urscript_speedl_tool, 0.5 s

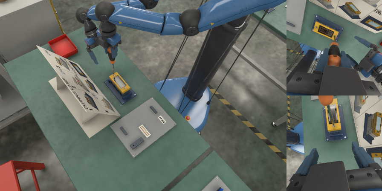R -163 872 703, 37 82 -44, -76 1 -65, 92. L -109 743 627, 1 100 0, -79 1 61, 31. Base. Camera 1824, 5 88 48, 100 -5 0

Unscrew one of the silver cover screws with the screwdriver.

speedl(in_tool([0.000, 0.000, 0.000, 0.00, 0.00, 0.00]), a=5) # right
rq_move(6) # right
speedl(in_tool([-0.001, -0.001, 0.001, 0.01, 0.02, 1.60]), a=5) # left
rq_move(254) # left
set_base([0.000, 0.000, 0.000])
